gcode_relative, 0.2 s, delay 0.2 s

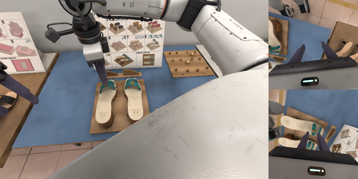R 444 -82 137, 0 0 -100, 97 -25 0, 39. L 456 202 158, 0 0 -100, 7 100 0, 76. Head -31 55. Camera 132 -37 462, 49 -30 -82, -52 -85 0

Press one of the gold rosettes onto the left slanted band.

T1 G91 G1 X-6.4 Y-41.1 Z1.7 A-0.3 B0.0 C-0.7 S38.9
